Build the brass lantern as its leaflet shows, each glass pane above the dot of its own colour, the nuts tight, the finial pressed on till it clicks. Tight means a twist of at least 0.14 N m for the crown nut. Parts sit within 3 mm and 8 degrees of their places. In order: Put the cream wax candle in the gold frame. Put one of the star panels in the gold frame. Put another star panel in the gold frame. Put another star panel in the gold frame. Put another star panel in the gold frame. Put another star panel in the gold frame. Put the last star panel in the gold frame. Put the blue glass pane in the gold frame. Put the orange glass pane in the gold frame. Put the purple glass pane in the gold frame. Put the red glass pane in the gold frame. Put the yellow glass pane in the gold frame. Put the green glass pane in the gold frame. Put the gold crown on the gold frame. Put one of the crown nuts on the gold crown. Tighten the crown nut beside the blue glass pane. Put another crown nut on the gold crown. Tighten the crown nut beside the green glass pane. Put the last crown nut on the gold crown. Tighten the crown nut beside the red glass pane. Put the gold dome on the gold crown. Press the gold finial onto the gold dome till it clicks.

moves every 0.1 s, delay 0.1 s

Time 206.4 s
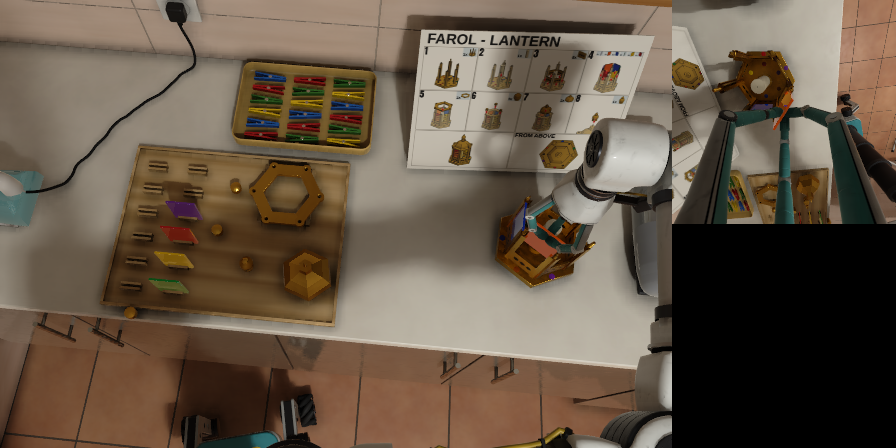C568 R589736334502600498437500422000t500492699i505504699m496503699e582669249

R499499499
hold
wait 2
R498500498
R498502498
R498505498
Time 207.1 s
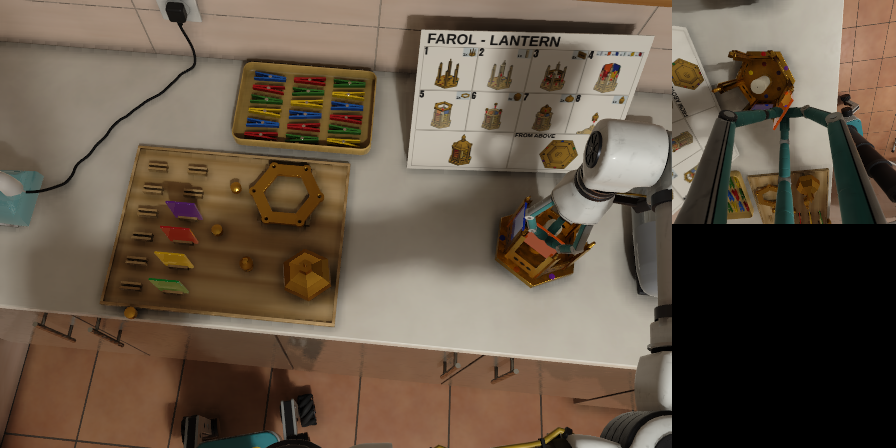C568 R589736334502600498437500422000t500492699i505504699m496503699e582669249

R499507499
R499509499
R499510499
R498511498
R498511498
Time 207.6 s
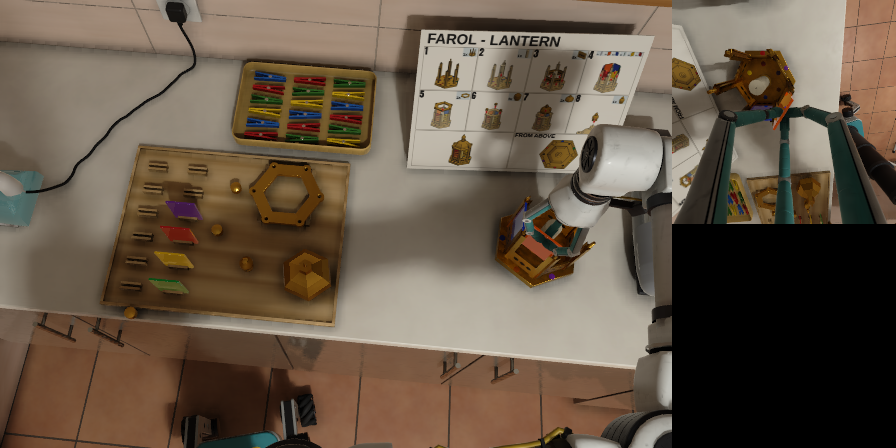C568 R589740334502600498437500423000t500492699i505504699m496503699e582669249

R499513499
R499514499
R499515499
R498514498
R499512498
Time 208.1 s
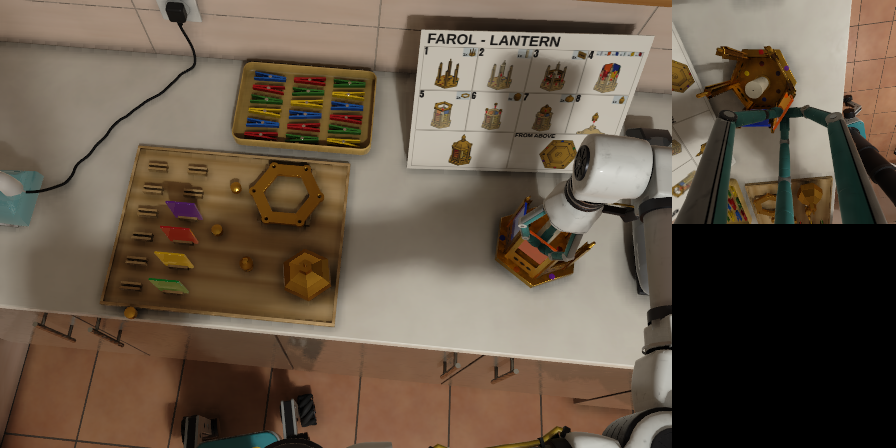C568 R589746334502600498437500422000t500492699i505504699m496503699e582669249

R499509498
R499507499
R499506499
R499505499
R499504499
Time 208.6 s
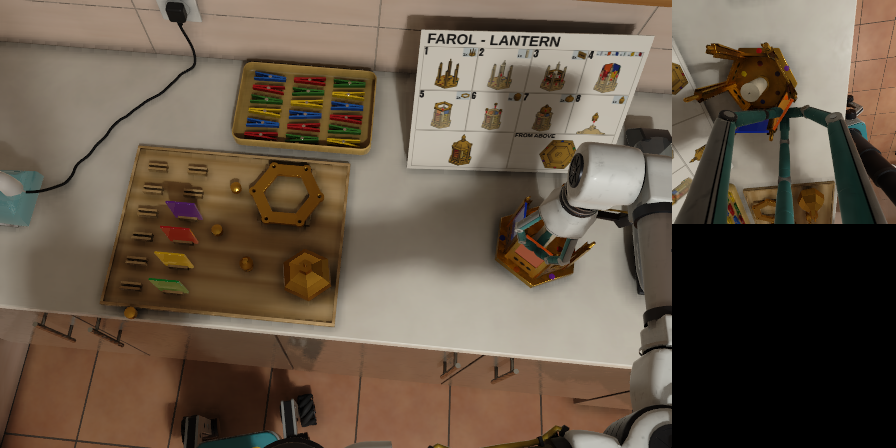C568 R589750334502600498437500422000t500492699i505504699m496503699e582669249

hold
R499502498
Rt499513496i485490493
R499502499t499513496
R499502499t499513496
Rt499513495
Rt499513495
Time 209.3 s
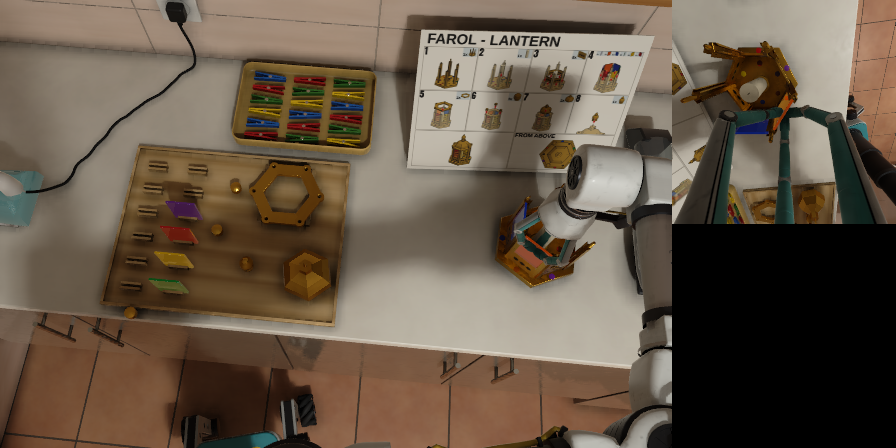C568 R589751334502600498437500423000t500492699i505504699m496504699e582669250

Rt499513495
Rt500507498i492495497m508495497
Rt500500501i500499500m500499500
Rt500499500i501500500m499500500
Rt500498500i501500500m498500500
Rt500498499i502501499m498501499
Rm498501500
hold
Rt500501500i501500500
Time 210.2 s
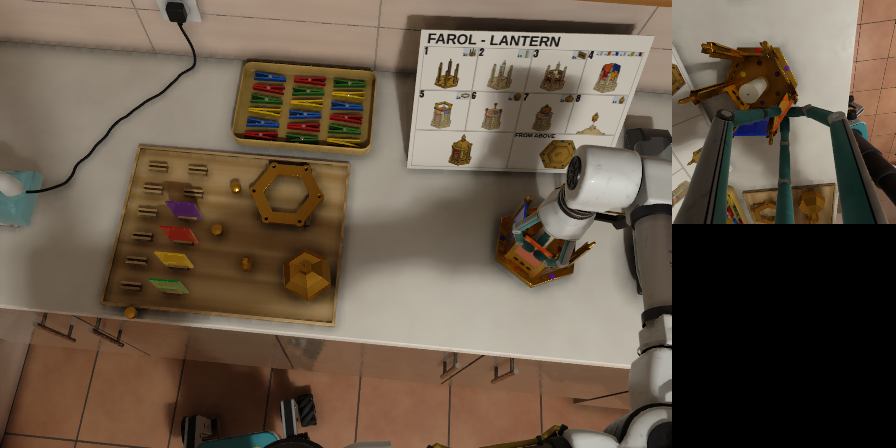C568 R589752334502600498437500422007t500488699i508506698m493506699e582669250

Rt500496500i505503501m494503500
Ri506503501m493503500
R499497499t500496501i505502501
hold
hold
hold
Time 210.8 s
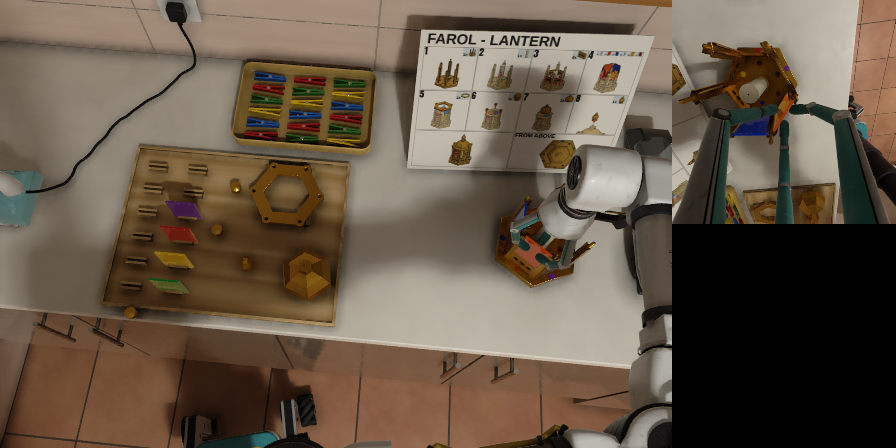C568 R589752334502600498437500423019t500484700i513508699m486509699e582669250

R499494498i501500500
R499489498
R499481498t500499500m499500500
R498472499
R498466499
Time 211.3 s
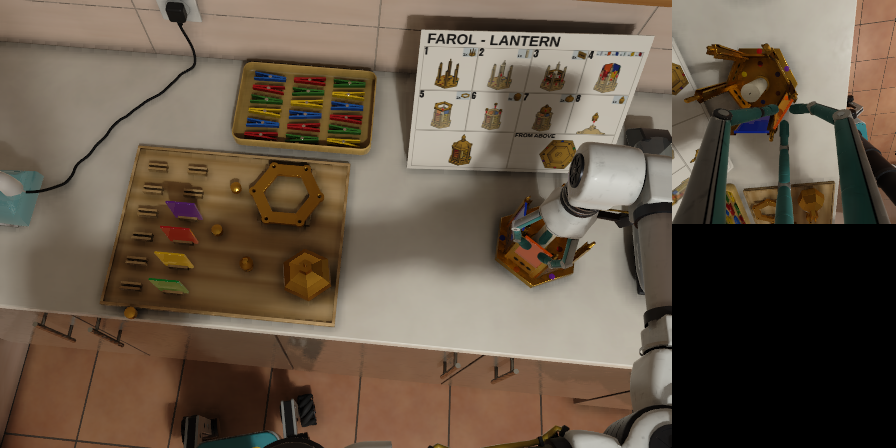C568 R590749334502600498437500423020t500484700i514508699m486509699e582669249

R498463499
R499467499
R499473499
R499483499
R499490499
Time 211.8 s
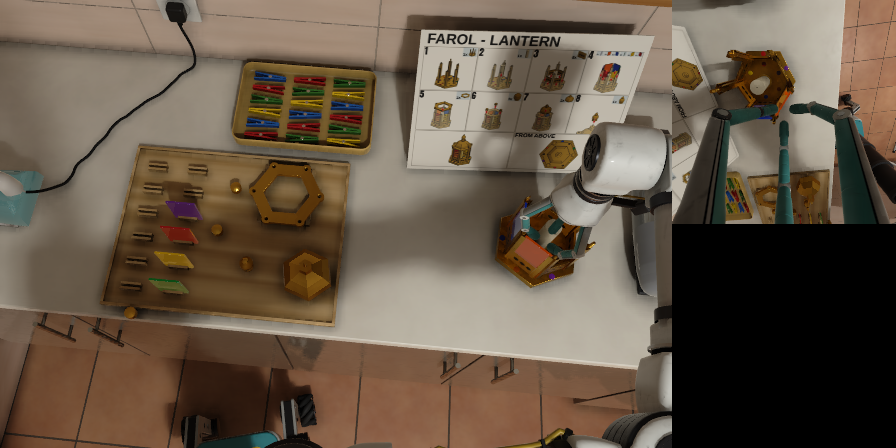C568 R589735334502600498437500422021t500483700i514508699m485509699e582668249

hold
hold
hold
R492498500i501501500
R484498501500498500500
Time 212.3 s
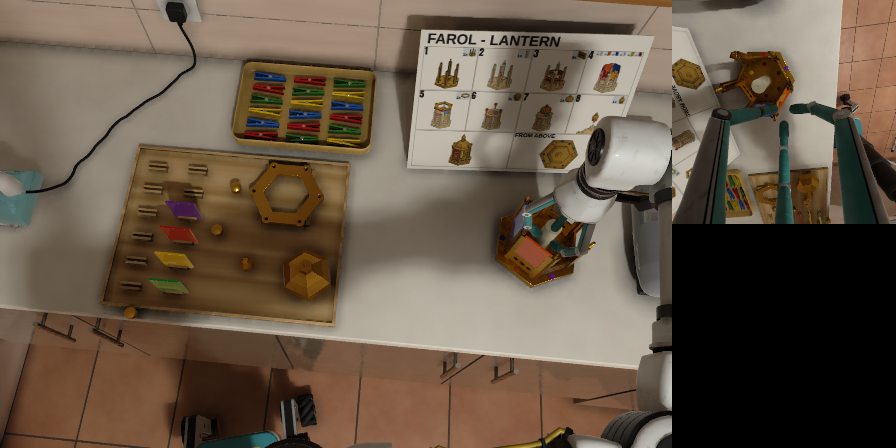C568 R589734334502600498437500423021t500483700i514508699m485509699e582668249

R472497503501497500500
R462496505501496501500t500499500i501501500m499501500
R450495507501495501500
R440494508500494501500t500498500m498501500
R433494509500493500500i501500500
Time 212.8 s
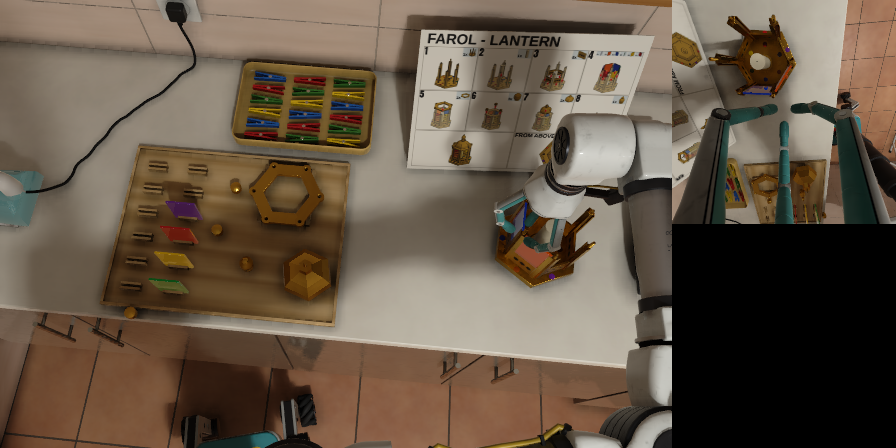C568 R574733337502600499441500419024t500482700i516509699m484510699e582669252

R431494510500492501500
R431495510500492501500
R431497511500492501500t500499500i501501500
R431500511500492501500
R431503511500493500500t500499500m499500500
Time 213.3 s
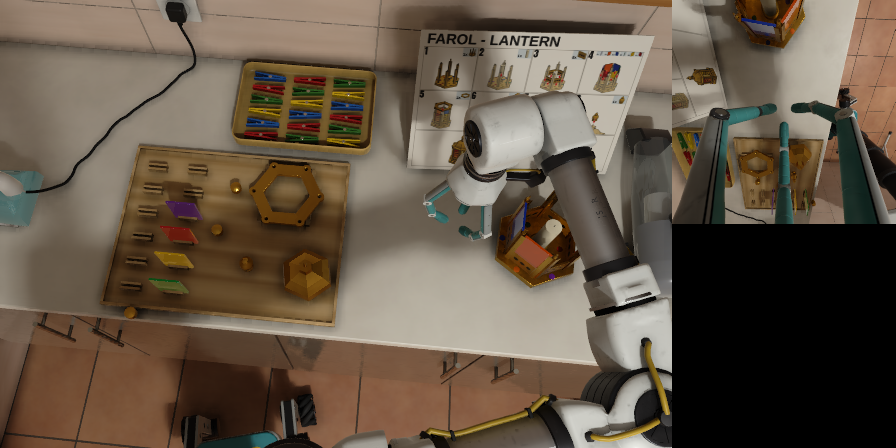C568 R545732341502600499451500413027t500480700i517510699m483510699e579673264

R431504510500493500500
R431504510500493500500t500499500i501500500m499501500e486508541
R432504510500492501500e483506542
R432503510500492501500m499501500
R431504510500492501500
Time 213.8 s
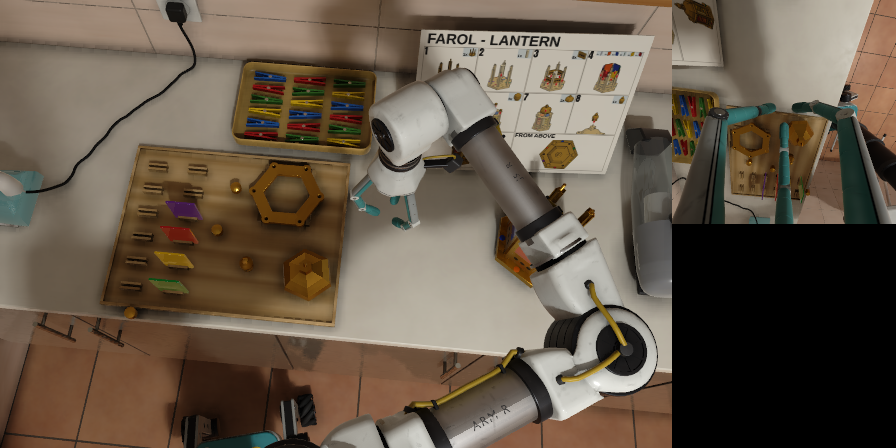C568 R520734345502600499460500408029t500479700i518510700m482511699e574676279

R431504510500493500500
R431505510500493500500
R431505509500493500500t500499500i501501500m499500500
R431505510501492500500
R431505510501492500500t500498500i501501500
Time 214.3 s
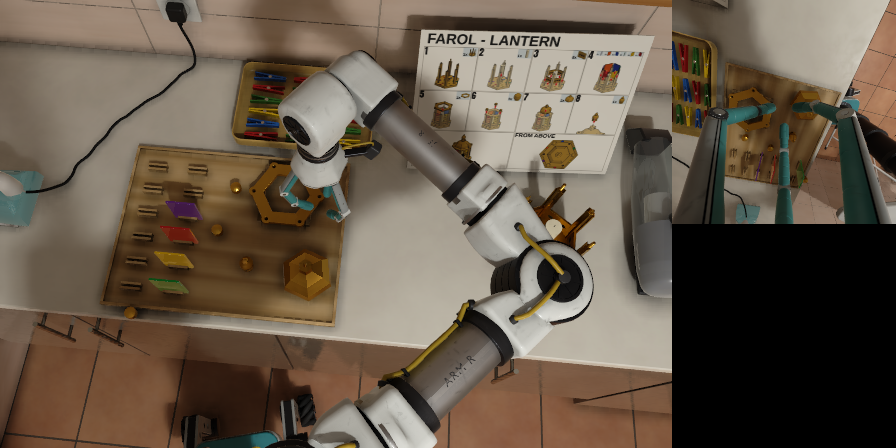C568 R489737350502600499471500404031t500478700i519511700m481511699e557681303

R431505510501492501500
R431504509500492501500i501501500m499501500e455505538
R431504510500493501500e451503537
R431503510500493500500
R431505510501493500500
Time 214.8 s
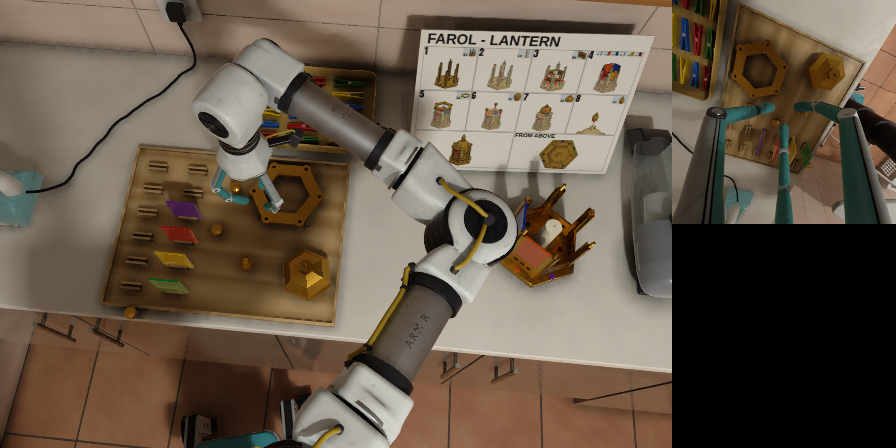C568 R461739354502600499482499402034t500477700i520512700m480512699e536683320

R431505510501492500500
R433506510501492500500
R435506510501493501500
R443507509501494501500
R453509507501495501500
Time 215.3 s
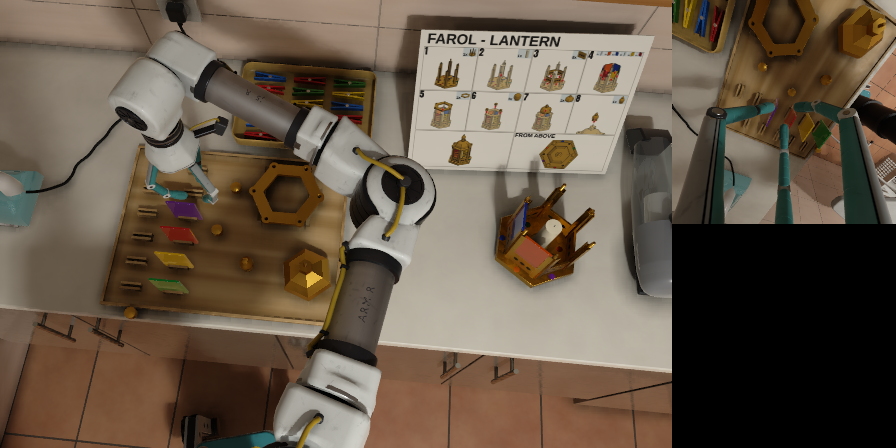C568 R433742359502600499492499400034t500477700i520512700m480512699e512684330

R469511504
R482512501
R493509499500499500500
R498505499
hold
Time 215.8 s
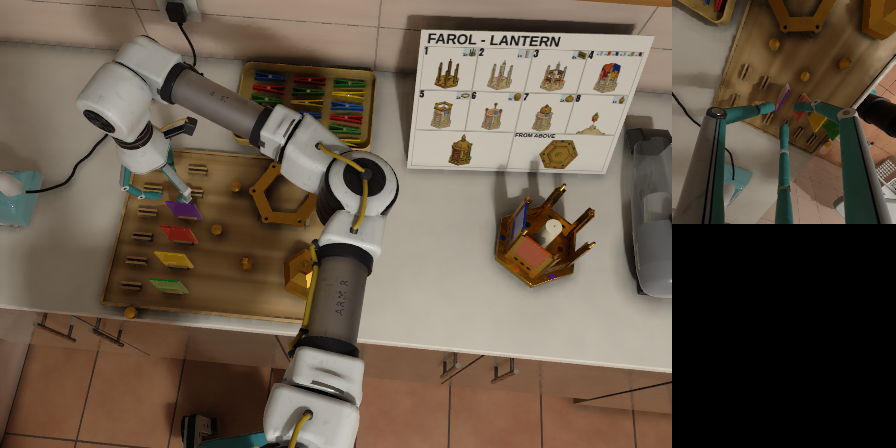C568 R425746360502600499495499400034t500477700i520512700m480512699e505686332

hold
hold
R499503498
R499508498i500499500m501500500
R498516498
R498522499t500501500i499499500m500499500
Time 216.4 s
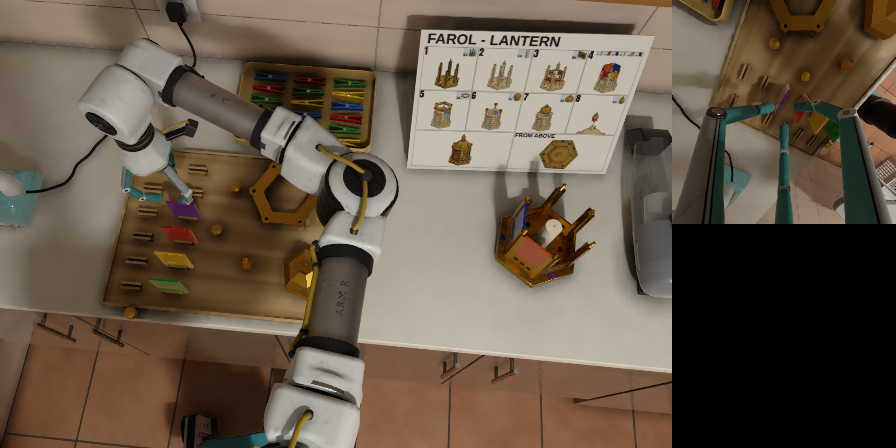C568 R425749360502600499495500400033t500477700i520511700m480512699e505688332

R498525499m501499500
R499526498t500502500i498499500m502499500
R499524498t500505499i494497499m505497499
R500523498t500502500i499500500m501499500
R500519498
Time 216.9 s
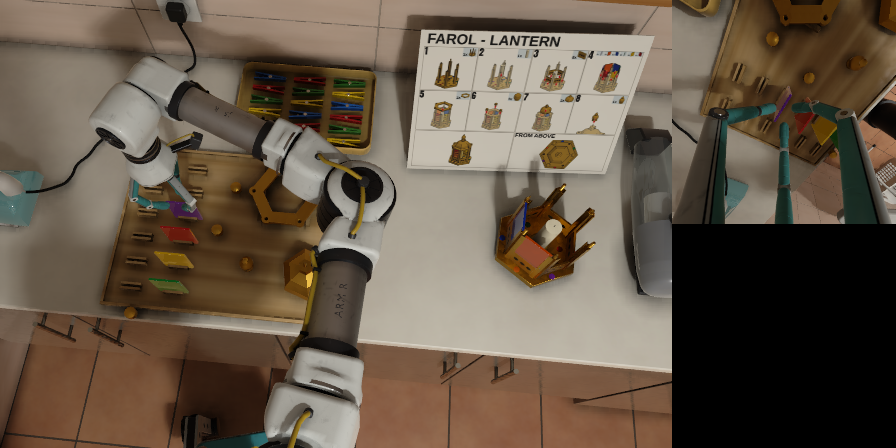C568 R425759360502600499495499400025t500481699i516509699m483510699e505692331

R499514499
R499508499t500499500
hold
hold
Rt500503500i498499500m502499500
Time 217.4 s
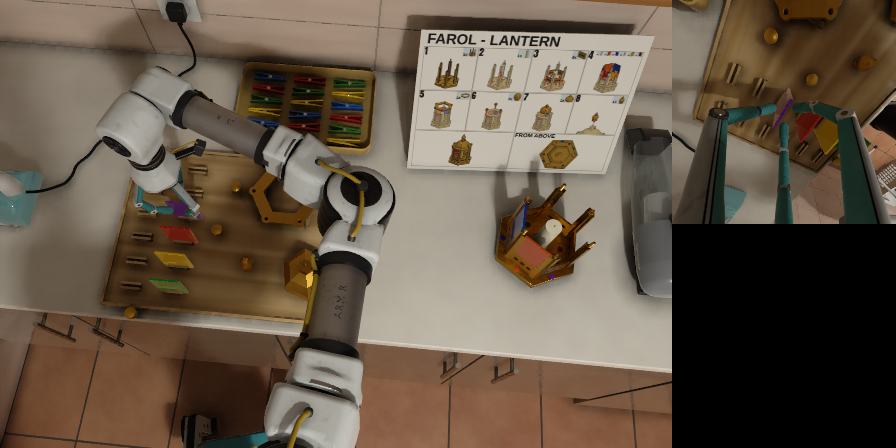C568 R425764360502600499495499400028t500479700i518510699m482510699e505695330

Rt500505500i496497500m504498500
Rt500505500
Rt500505500i496498500m504498500
Rt500505500i496498500m504498500
Rt500505500i496498500m504498500
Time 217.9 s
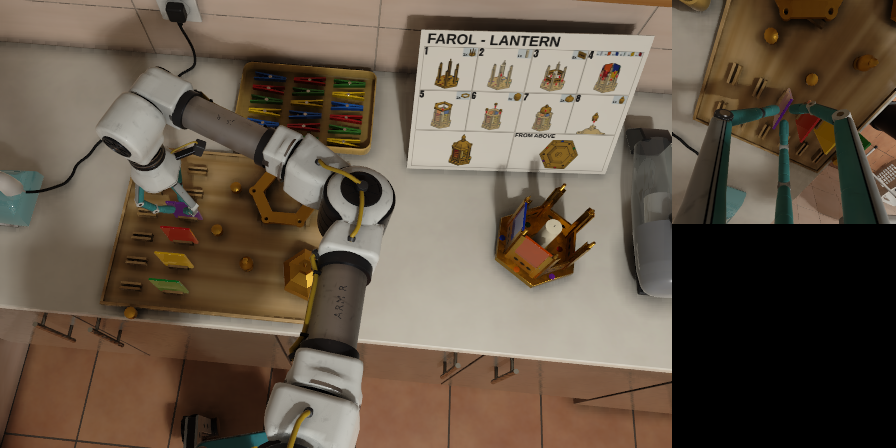C568 R425764360502600499495499400015t500487700i512507699m488507699e505695330

Rt500505500i496498500m504498500
Rt500505500i496498500m504498500
Rt500502500i496497500m504498500
Rt500500499i500499500m504497500
Rm504497500
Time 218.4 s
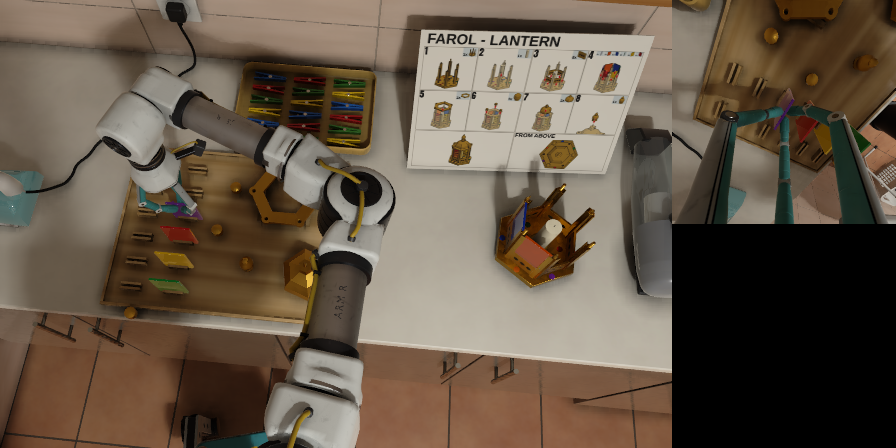C568 R425764360502600499495499400006t500490700i508505700m493505700e505694330

Rm504496500
Rt500504499i495497498m503497498
Rt500510497i488493496m509494496
Rt500515495i483490493m514491493
Rt500515494m515489492
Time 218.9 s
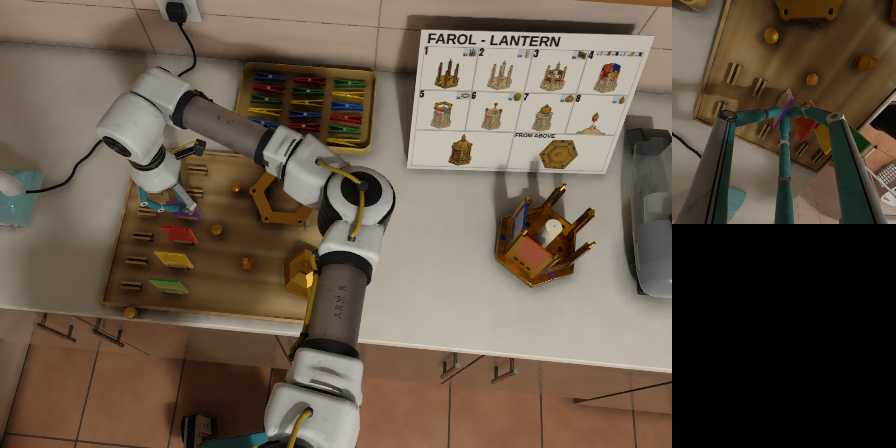C568 R425764360502600499495499400002t500491699i505504699m495504699e505695330

Ri486490494m516489492
hold
Ri485490492
R499495498
R500490498
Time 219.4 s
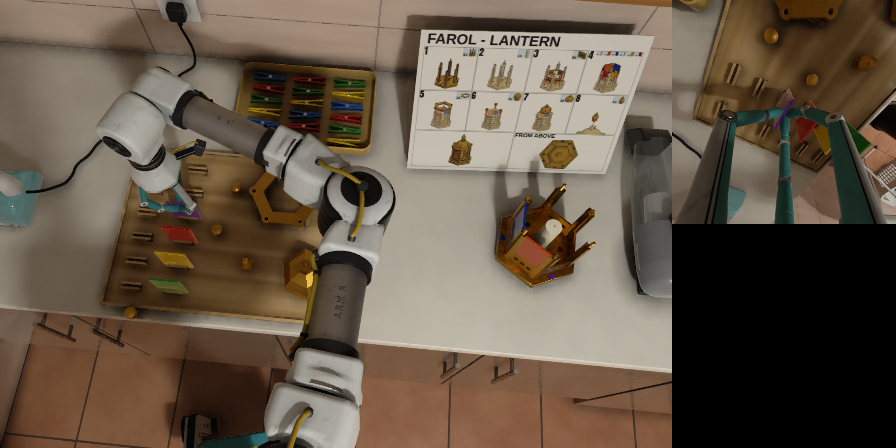C568 R425764360502600499495499400000t500492699i504504699m496504699e505694330

R500483499
R500479499
R499472499
R498465499
R498454499
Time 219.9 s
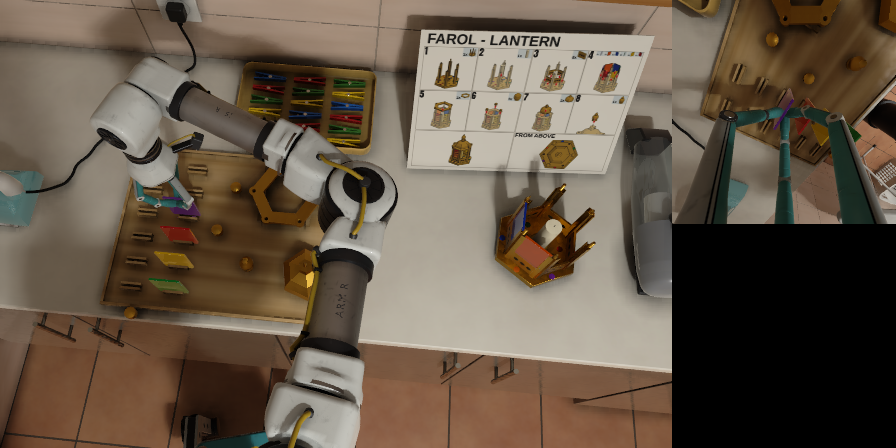C568 R425755360501600500495500400000t500492699i504504698m496504699e505690331

R500444498
R511444497500499500500
R531455493500498500500
R552471490500497500500
R564481488500496500500
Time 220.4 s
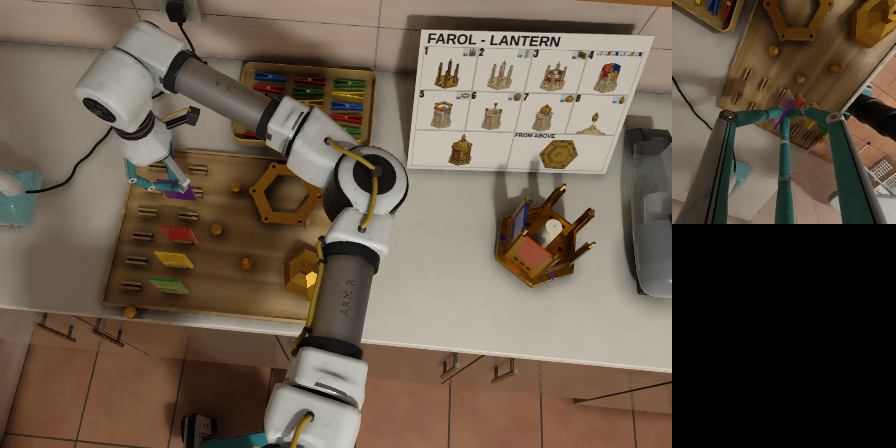C568 R433736359501600500497500400000t500492699i504504698m496504699e512681331

R569487487500495500500
R569490486500495499500
R569490486499496499500
R568490486499496499500
R568489486499496499500
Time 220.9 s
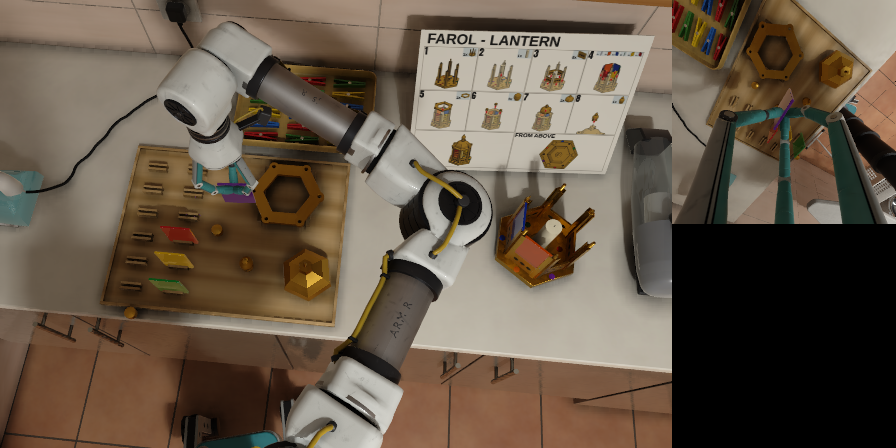C568 R463731355501600500504500400000t500492699i504504698m496504699e538680320

R567489487500495499500
R567488486500495500500
R568489487500495500500
R568489486499496500500
R568490485499496499500
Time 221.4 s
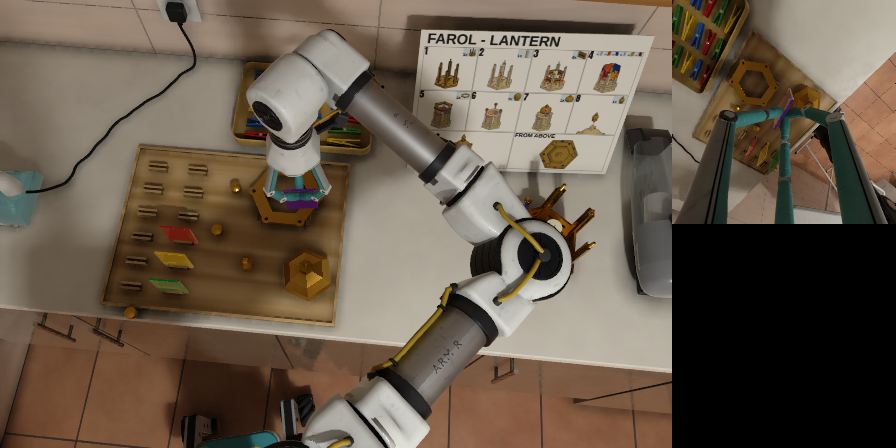C568 R492727351501600500510500401000t500492699i504504698m496504699e559678302

R568490484499496499500
R567489485500495499500
R567488485500495499500
R567489486500495499500
R568489486500496499500
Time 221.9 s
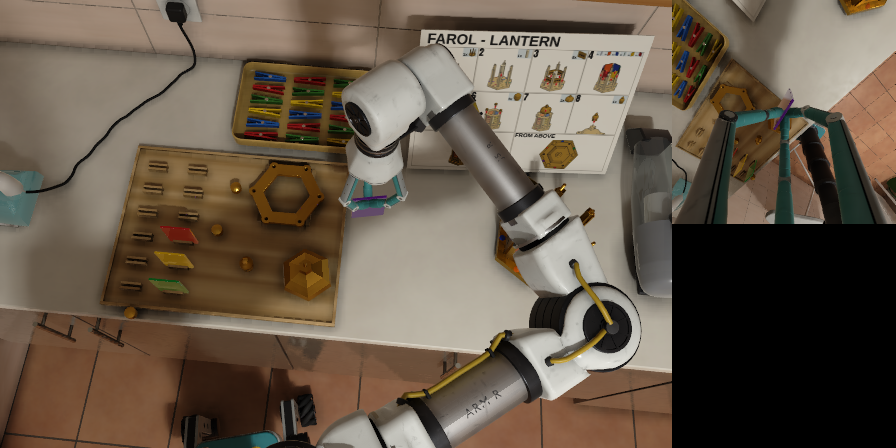C568 R521723346501600500517500401000t500492699i504504698m496504699e573675282

R569489486500496499500
R569489486500496499500
R568489486500495500500
R567490487500495500500
R568490486500495499500
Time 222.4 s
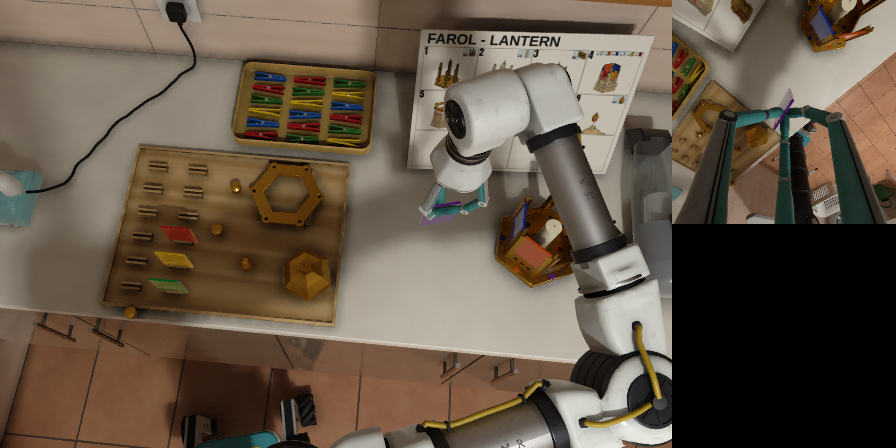C568 R551719342501600500524500403000t500492699i504504698m496504699e580671263

R569492486500496498500
R569495486501496497500e505497471
R569498486501496497500e504499475
R568500486501495497500
R567500486500496497500
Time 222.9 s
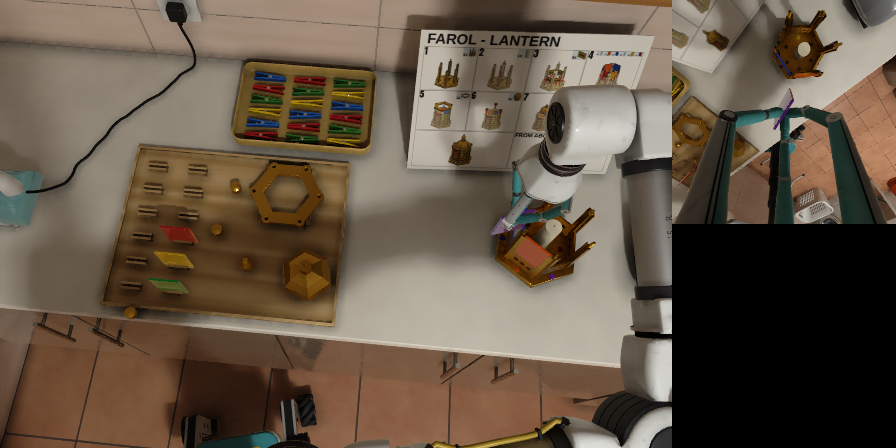C568 R578718338503600501529500404000t500492699i504504698m496504699e582670254

R564500486500496496500
R557501487501496496500
R547504489
R533510492501498498500
R518518495
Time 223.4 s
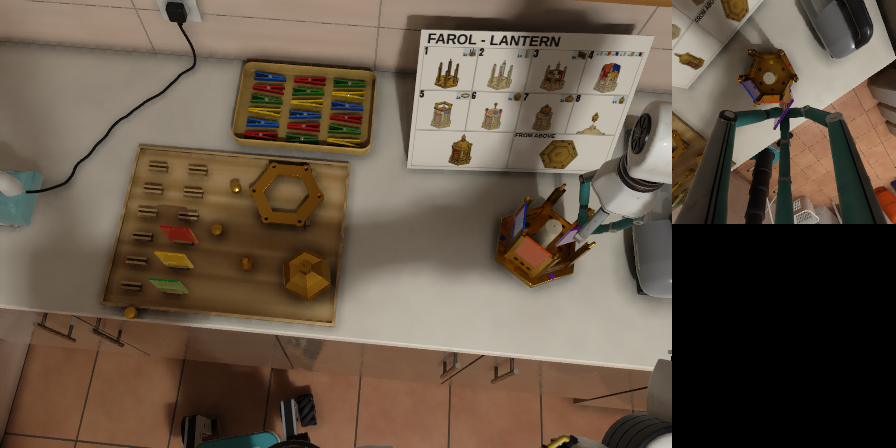C568 R604720334507600502534499406000t500492699i504504698m496504699e583668247

R507522497
R501521498
R499515499
R498508499
hold
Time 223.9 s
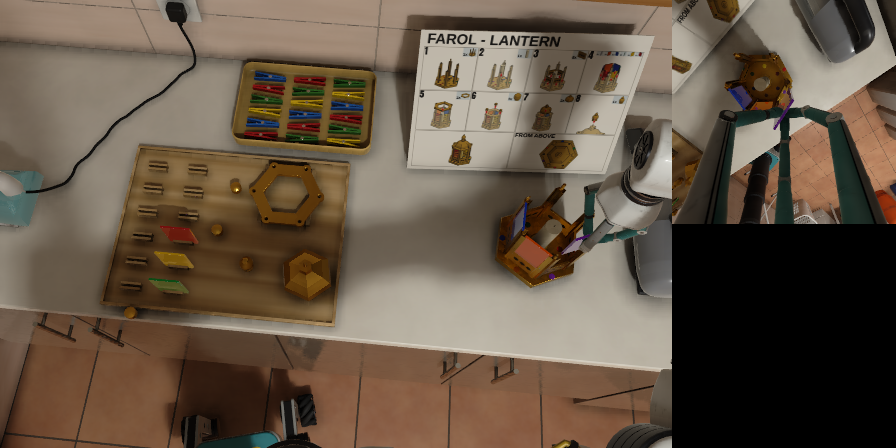C568 R606728334507600502535499406000t500492699i504504698m496504699e583668245

hold
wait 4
R498498500
hold
hold
hold
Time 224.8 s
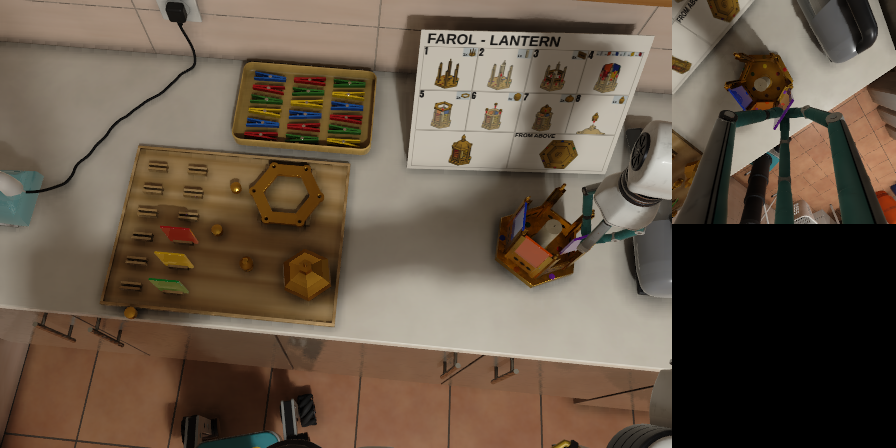C568 R606728334507600502535499406000t500492699i504504698m496504699e583668245

hold
R499499498499499500500
hold
R498500498498499499500
R498500498
R498501498
R499501498500500500500
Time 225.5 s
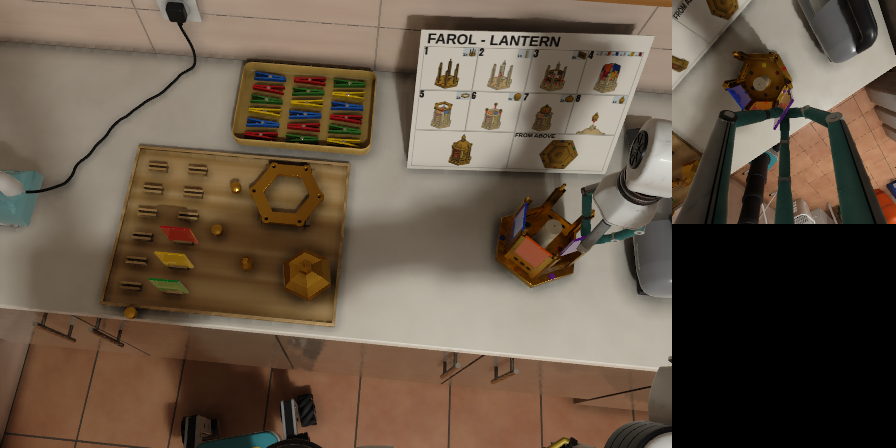C568 R606729334508600500536497407000t500492699i504504698m496504699e583668246

R499501498
R499501499
R499501499
hold
R498500499
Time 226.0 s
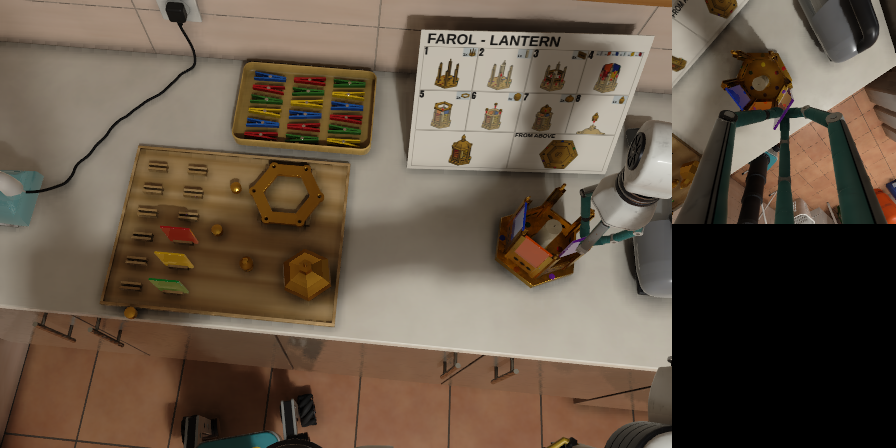C568 R606730333508600500536497407000t500492699i504504698m496504699e583668246

R498499498e501505502
R497499498
R497499498t500513495i485490493m516490492
R498501498
R499501499500500501500
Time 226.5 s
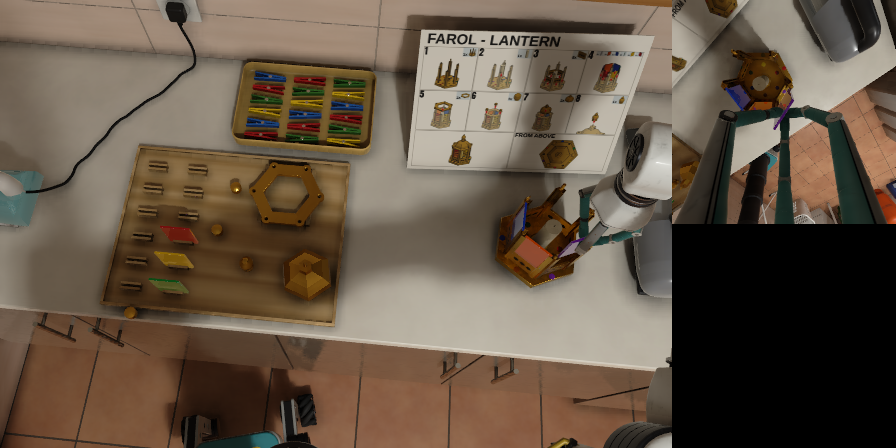C568 R606730333508600500536497407000t500492699i504504698m496504699e583669246

R501502500500500502500
R502503500499500503500
R502505500499500504500
R502505500499500504500
R502505499499500503500
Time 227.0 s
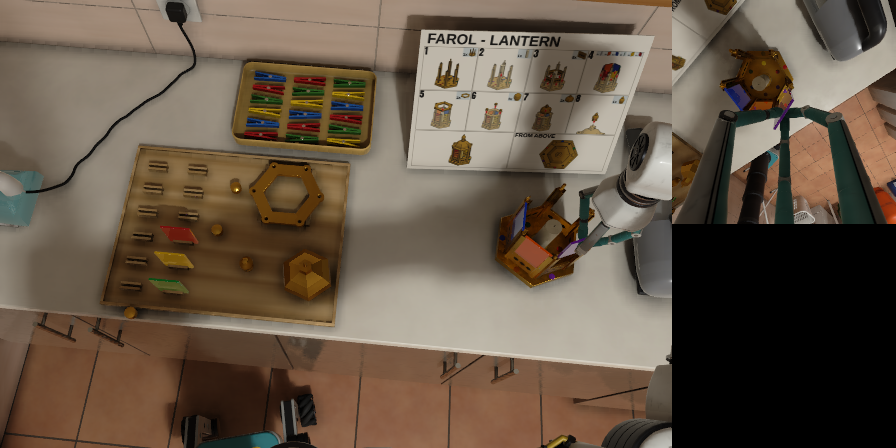C568 R606733334504600499536498407000t500492699i504504698m496504699e583669248

R501505499
R500504499500500501500
R499503499500500501500
hold
hold
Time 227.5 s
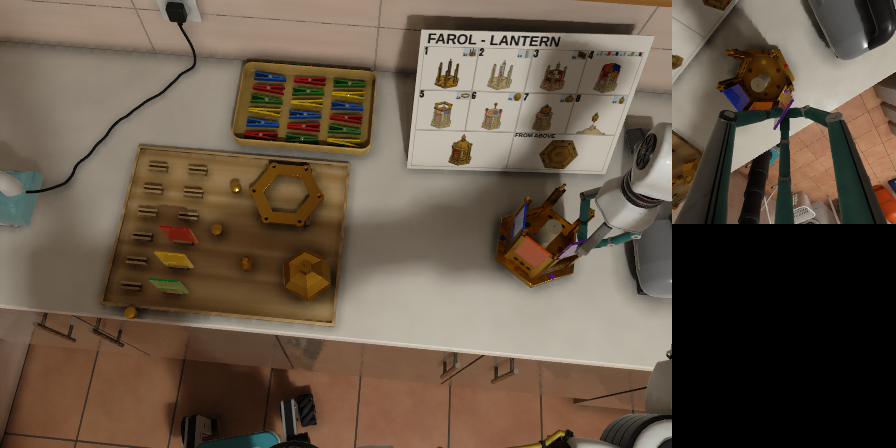C568 R607735334502600498536498407000t500492699i504504698m496504699e583670248

hold
hold
R499500499
R499503499
R499506499500500499500
R498507499
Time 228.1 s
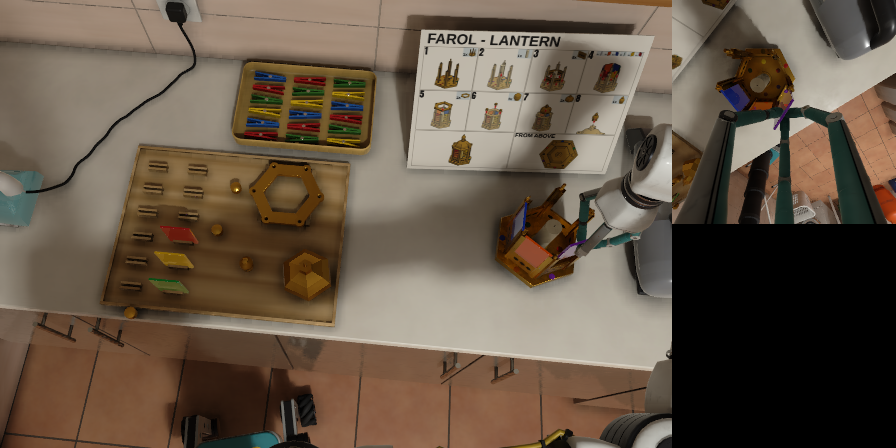C568 R607737334501600498536498407000t500492699i504504698m496504699e582670249

R498508499
R499509498
R499511498
R499512498
R499512498
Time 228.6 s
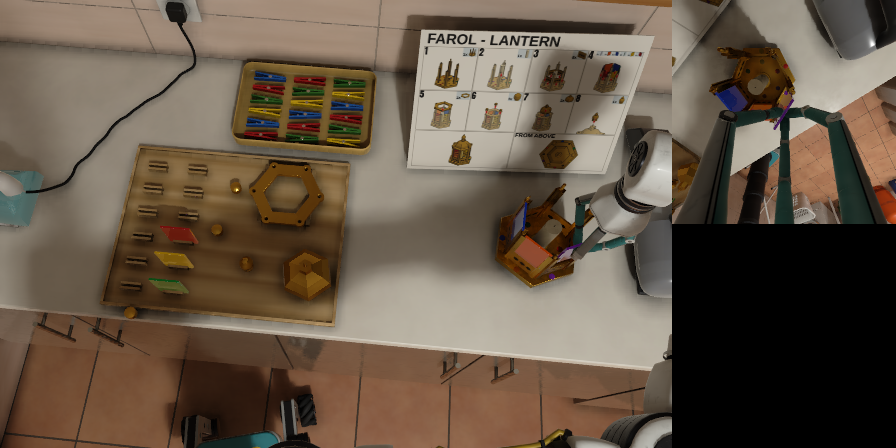C568 R607741334502600498536497407000t500492699i504504698m496504699e583670248

R499513498
R499514498
R498514499
R498512499
R498509499
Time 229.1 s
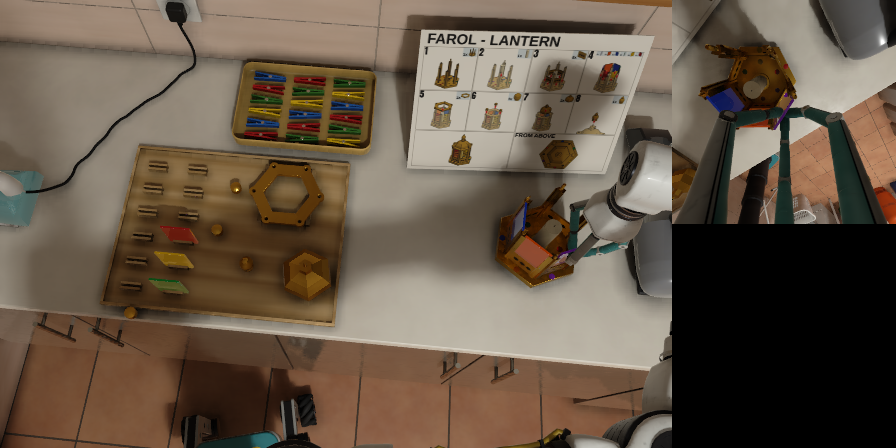C568 R607747334502600498536497407000t500492699i504504698m496504699e583670248

R499507499
R499506499
R499505498
R499504498
R499502499
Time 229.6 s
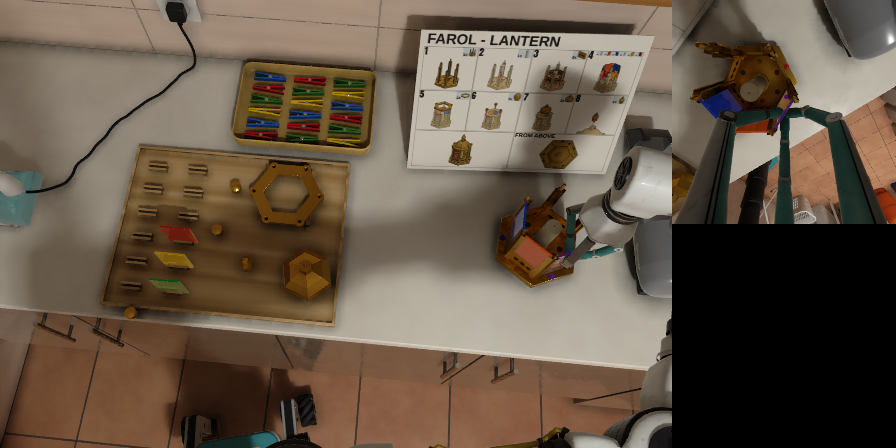C568 R607751334502600498536497407000t500492699i504504698m496504699e582670249

R498501499
hold
hold
R499500498
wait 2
Rt500507498i492495497m508495497
Rt500499500i500500501m500500501
Ri501500500m499500500
Rt500499500i501500500m499500500
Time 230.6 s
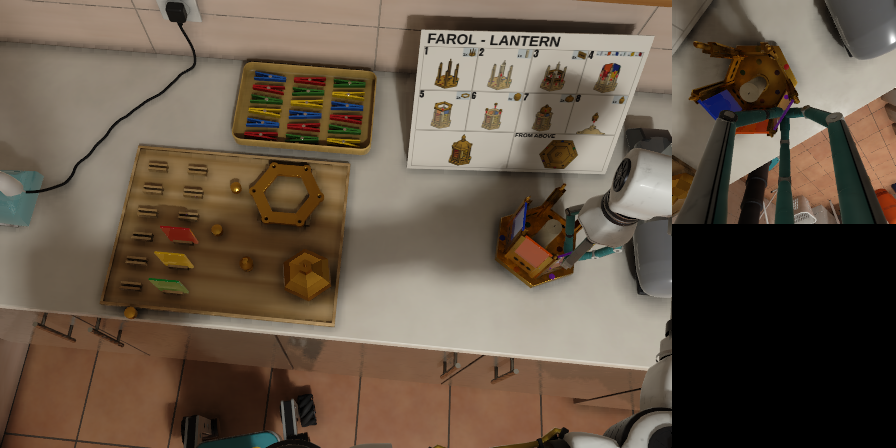C568 R607751334502600498536498407002t500491699i505505699m495505700e582670249

R499499499t500499500i502501499m498501499
Rt500498499
hold
Rt500499500
Rt500495501i505502500m494503500
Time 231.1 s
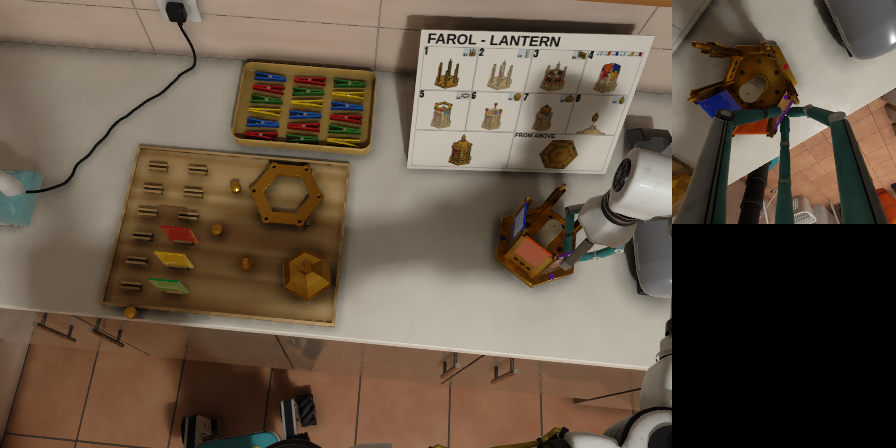C568 R607752334502600498536497407007t500488698i507506698m493506699e582670249

Rt500496501i506502501m493502500
hold
Ri503501501
Rt500499500
R498497499
R499494499
